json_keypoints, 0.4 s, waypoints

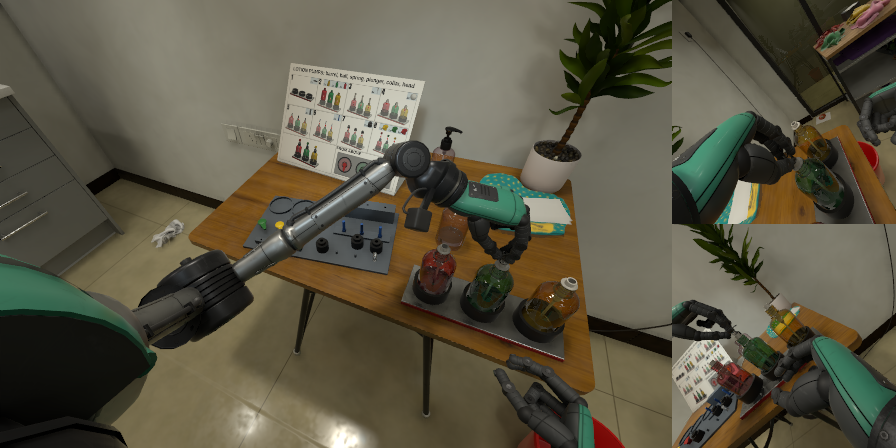R 376 -101 818, 53 84 -14, 84 -54 0, 15, tips 15 32 124, 23 61 125, 6 62 125, -10 40 66, -22 39 60. L 507 -43 923, 7 -36 -93, -19 91 -37, 0, tips 15 -41 124, 24 -56 125, 6 -50 126, -10 -41 61, -21 -40 55. Base. Head 27 39. Camera 128 39 1303, 61 35 -71, 45 -89 -5
{"right": {"points": [312.4, -200.9, 834.7, 361.3, -91.3, 817.6, 390.7, -109.9, 817.6], "thumb": [14.9, 31.9, 124.1], "index": [23.4, 61.3, 125.2], "middle": [6.3, 62.0, 125.5], "ring": [-10.1, 40.3, 66.2], "little": [-21.7, 39.0, 59.8]}, "left": {"points": [498.1, 0.0, 1034.3, 505.0, -34.0, 919.1, 508.7, -52.3, 926.4], "thumb": [14.6, -40.5, 124.4], "index": [24.4, -56.1, 125.4], "middle": [5.9, -50.4, 125.7], "ring": [-9.7, -41.0, 60.6], "little": [-21.5, -40.2, 54.7]}, "base": [0.0, 0.0, 0.000], "head": [0.470, 0.679]}

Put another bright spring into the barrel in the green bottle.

{"right": {"points": [312.2, -200.7, 834.8, 361.0, -91.1, 817.7, 390.6, -109.8, 817.7], "thumb": [14.7, 31.4, 124.5], "index": [23.4, 61.4, 125.2], "middle": [6.3, 62.2, 124.8], "ring": [-10.2, 41.0, 65.9], "little": [-21.5, 39.1, 59.7]}, "left": {"points": [501.5, -18.3, 1037.0, 505.5, -36.4, 918.0, 509.4, -55.4, 922.7], "thumb": [16.0, -45.3, 122.9], "index": [23.4, -52.3, 124.2], "middle": [5.9, -50.2, 125.6], "ring": [-9.8, -41.3, 61.2], "little": [-21.2, -40.2, 54.6]}, "base": [0.0, -0.1, 0.000]}
